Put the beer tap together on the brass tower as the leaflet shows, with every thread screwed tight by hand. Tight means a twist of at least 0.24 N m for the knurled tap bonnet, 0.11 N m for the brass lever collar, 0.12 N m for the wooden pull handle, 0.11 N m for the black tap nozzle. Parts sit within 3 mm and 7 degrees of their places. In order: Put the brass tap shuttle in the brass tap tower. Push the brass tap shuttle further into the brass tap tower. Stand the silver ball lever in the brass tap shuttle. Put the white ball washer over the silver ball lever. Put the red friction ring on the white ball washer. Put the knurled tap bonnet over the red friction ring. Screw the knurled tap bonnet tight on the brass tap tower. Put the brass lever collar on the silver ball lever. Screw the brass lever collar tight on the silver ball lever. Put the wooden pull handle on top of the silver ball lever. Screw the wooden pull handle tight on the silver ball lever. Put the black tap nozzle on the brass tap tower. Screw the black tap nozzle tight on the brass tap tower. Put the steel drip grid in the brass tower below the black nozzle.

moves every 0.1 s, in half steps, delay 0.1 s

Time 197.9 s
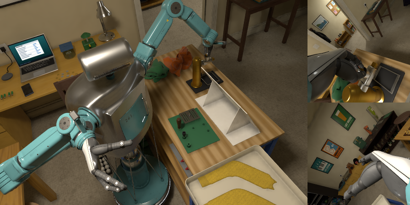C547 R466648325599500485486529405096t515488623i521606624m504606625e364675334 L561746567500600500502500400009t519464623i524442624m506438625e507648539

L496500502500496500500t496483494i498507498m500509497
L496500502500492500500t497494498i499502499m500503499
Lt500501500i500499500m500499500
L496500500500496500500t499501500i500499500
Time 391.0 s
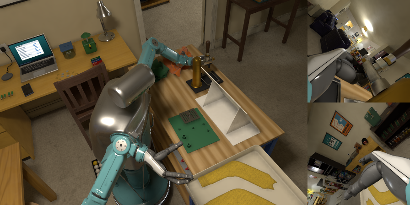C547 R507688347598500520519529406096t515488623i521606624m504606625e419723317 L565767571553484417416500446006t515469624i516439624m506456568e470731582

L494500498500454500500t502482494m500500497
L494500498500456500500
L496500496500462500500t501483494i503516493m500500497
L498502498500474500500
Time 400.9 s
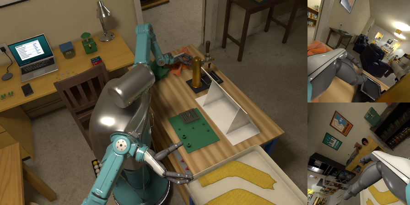C547 R507688347598500520519529406096t515488623i521606624m504606625e419723317 L537776588584531456454500411017t515476625i515431626m506456574e464698573

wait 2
R500496500 L502502500
R498490500e496488502 Le493502508
R498484500e494480502 Le493502512
R498478500e490472503 Le495500514
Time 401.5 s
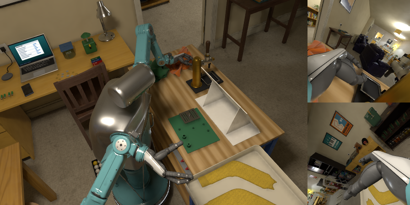C547 R507687347598500520520529406096t515488623i521606624m504606625e418722317 L537776588584531456454500411017t515476625i515431626m506456574e464698574

R498474502e486464505 Le497500516
R500468502e484458505 Le495500518
R500464500e482452505 L500502500e495500518
R498460500e481448507 Le495502518
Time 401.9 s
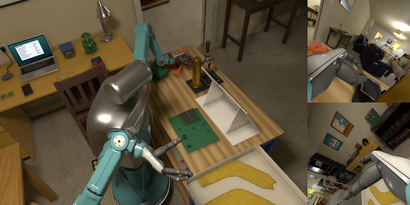C547 R507681347598500520520529406096t515488623i521606624m504606625e416714318 L537776588584531456453500412017t515476625i515431626m506456574e462698577

R498458500e479446507 Le495500518
R500458500e481444507 Le495500516
R500458500e481442507 Le495500516
R502458500e483444507 Le493502514
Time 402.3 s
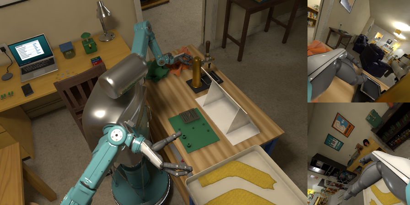C547 R507672347598500520520529406096t515488623i521606624m504606625e411703319 L537776588584531456453500412017t515476625i515431626m506456574e461698581

R502460500e485446507 Le495500512
R502462500e488450505 Le497500510
R500466500e488454505 L498498500e497498508
R500470500e490460503 Le498498506
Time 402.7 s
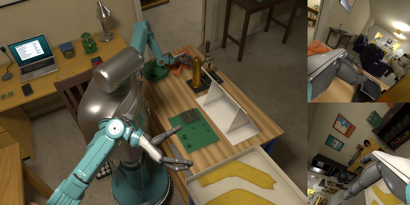C547 R507664347598500520519529406096t515488623i521606624m504606625e408691321 L537776588584531456453500412017t515476625i515431626m506456574e460698583

R502476500e494468504 Le498500504
R502482498e496474504 Le498500502
R502488498e496482504 L502498500
R500492500e498490502
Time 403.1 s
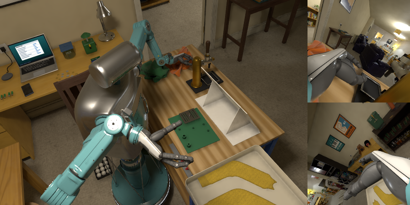C547 R507659347598500520519529406096t515488623i521606624m504606625e406684321 L537776588584531456453500411017t515476625i515431626m506456574e460698584

hold
hold
L483504487500494504500t500499500i500501500
L470512470495484510500
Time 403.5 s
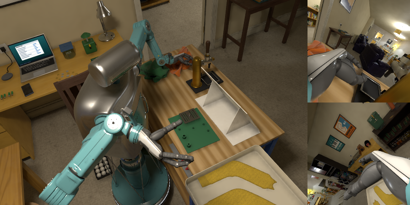C547 R507658347598500520519529406096t515488623i521606624m504606625e406683322 L537776588584531456454500411017t515476625i515431626m506456574e460698584

L469522458488466521500
L474532448483448535500
L480542438483440543500
L483550433483440545500
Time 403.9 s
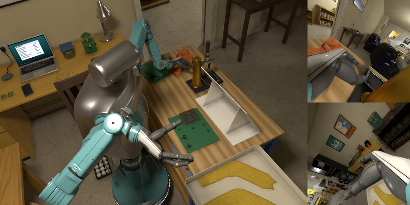C547 R507658347598500520519529406096t515488623i521606624m504606625e406683322 L531780581587541474477488403016t515475625i515431626m506456574e459696584

L484552423485440547500
L485550409484438549500
L483536399485440545500
L484518393485446541500
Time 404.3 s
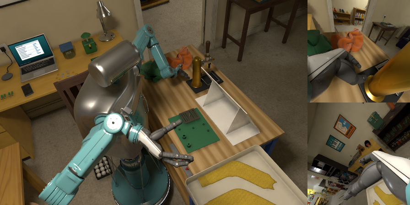C547 R507658347598500520519529406096t515488623i521606624m504606625e406683322 L527792566573568504527477407016t515475625i515431626m506456574e465712583

L484500393487454535500e568600445
L484490395488460527500e577568439
L487484401491466519500e588524444
L489480409491474511500e592488447
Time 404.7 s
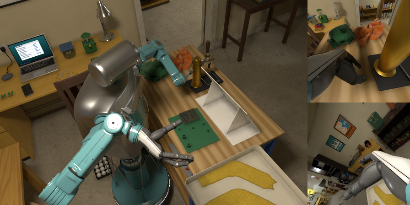C547 R507657347598500520519529406096t515488623i521606624m504606625e406683322 L522794544549585517562479424016t515475625i515431626m506456574e479732573

L488476413494478506500e586474448
L485474409496484502500e581476440
L481472402498490496500e579480428
L481472398505500490500e583478412
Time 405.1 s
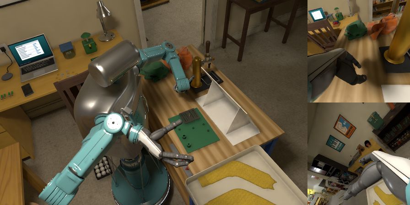C547 R507657347598500520519529406096t515488623i521606624m504606625e406683322 L518789524541589520574480436016t515475625i515431626m506456574e497729561

L481476396511510487500e586474388
L482480394517522483500e584468358
L483488399525532482500e574462335
L490502411531540484500e549470325
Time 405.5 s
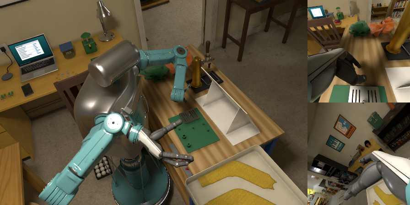C547 R507658347598500520519529406096t515488623i521606624m504606625e406683322 L514784503551583522567478429016t515475625i515431626m506456574e515724538

L499516428535542488500e524480339
L508530450532540494500e503498374
L512538471526534498500e492510415
L515536489516520501500
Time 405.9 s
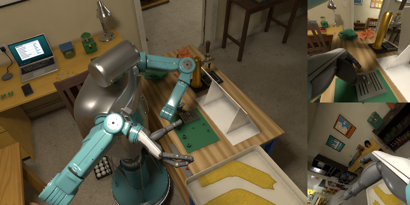C547 R507658347598500520519529406096t515488623i521606624m504606625e406683322 L514787487565572524541493409016t515475625i515431626m506456574e521720505

L512528499
L506516502
hold
hold
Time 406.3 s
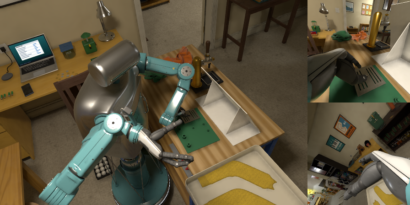C547 R507658347598500520519529406096t515488623i521606624m504606625e406683321 L517792486567571524533500406016t515475625i515431626m506456574e520722499

L500500500
hold
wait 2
L510512503500502500500
L520522505
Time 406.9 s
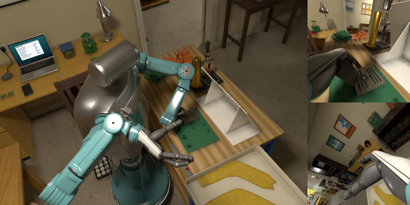C547 R507658347598500520520529406096t515488623i521606624m504606625e406683321 L517793486567571523533500406016t515475625i515431626m506456574e520722499

L524524508
L522522508
L518520507
L514516505
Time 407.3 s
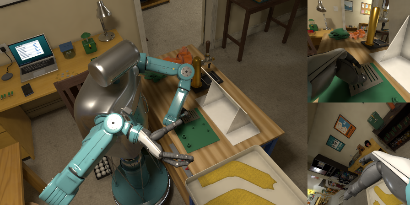C547 R507658347598500520520529406096t515488623i521606624m504606625e406683321 L522798487567571523532500405016t515475625i515431626m506456574e520723500

hold
L502502500
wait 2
Lt500495500i500506500
hold
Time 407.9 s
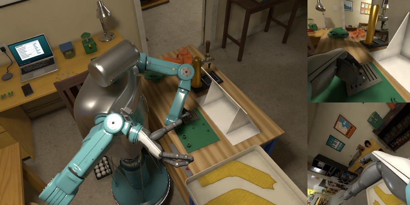C547 R507658347598500520520529406096t515488623i521606624m504606625e406683321 L523799488567571523532500405016t515475625i515431626m506456574e519724501

Lt500495500i500506500
Lt499495500i500506500
Li500506500
Lt500495500i501506500
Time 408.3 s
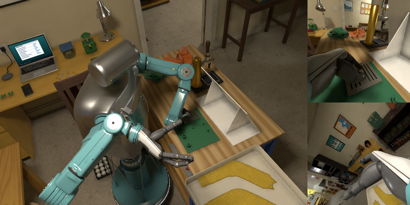C547 R507658347598500520520529406096t515488623i521606624m504606625e406683321 L523799488567571523532500405006t515468625i515439626m506456574e519724501

Lt500495500i500502500
Lt500495500
Lt501496499i501507498m500500499
Lt501491497i502513496m500500497
Lt501488495i503517494
Lt501487495i503515494m500500497
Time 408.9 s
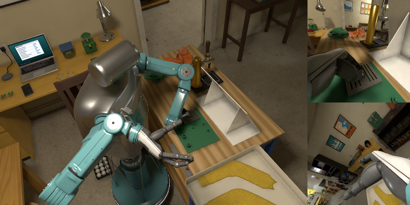C547 R507658347598500520520529406096t515488623i521606624m504606625e406683321 L523799488567571523532500405001t515465625i516442626m506456573e519724501

Lt501486495i502515494m500500497
L500498500i502515495m500500497
L500490500i502514495m500500497
L500482500
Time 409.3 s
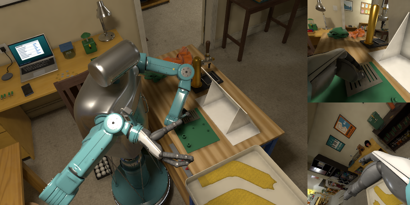C547 R507658347598500520520529406096t515488623i521606624m504606625e406683321 L523799488567571523532500405001t515466624i516443626m506456569e519724501

L500470500m500500497
L498462500
L500464500
L500474500t504486496m500500497
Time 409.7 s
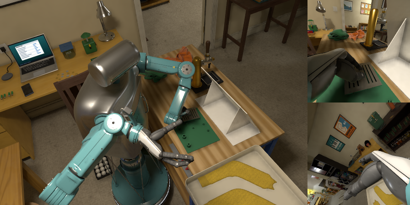C547 R507658347598500520520529406096t515488623i521606624m504606625e406683321 L523794488567571522532500405001t513465624i516443626m506456566e520720502

L500486500
L500494500
hold
hold
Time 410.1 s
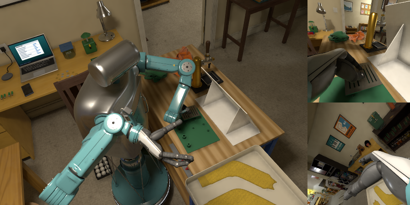C547 R507658347598500520520529406096t515488623i521606624m504606625e406683321 L523790488567571523532500405001t514465624i516443626m507456564e521718503

hold
L498486504500494500500
L497476510498484500500
L496482526496466500500
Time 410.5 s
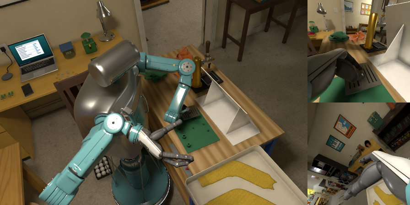C547 R507658347598500520520529406096t515488623i521606624m504606625e406683321 L523789488566571524534500406001t514465624i516443626m507456564e521718503

L495496540494446500500e506478529
L493506548492432501500e506466525
L495506548492426501500e503476542
L491510564490426501500e497494576
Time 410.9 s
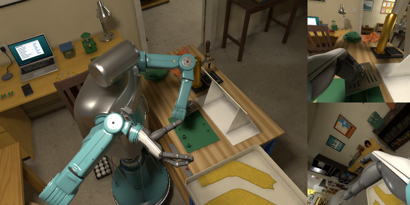C547 R507658347598500520520529406096t515488623i521606624m504606625e406683322 L521788496555572542564496423001t514465624i516443626m507456564e522713509

L488514583490430501500e489500599
L485516593492442501500e480502607
L485516595492458499500e470504608
R500500498 L483514597494474498500
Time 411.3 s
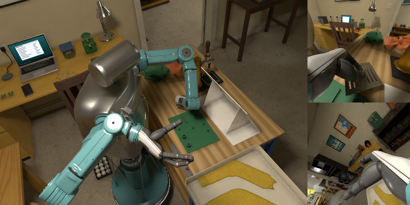C547 R507657348598500520520529406096t515488623i521606624m504606625e406683322 L518791513528576559593493464001t514465624i516443626m507456564e520713528

L483508599496488496500
L487504599498502494500
L489498599501514492500
L489494599503526490500e442492582
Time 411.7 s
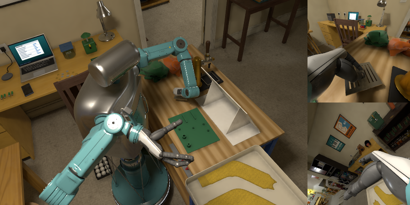C547 R508657347598500520520529406096t515488623i521606624m504606625e406683322 L515793534524577559596489475001t514465624i516443626m507456564e511711548

L491490600505536490500e428500587
L493486600507544488500e409506590
L495482600509552487500e387510590
L497476600511560485500e361506588
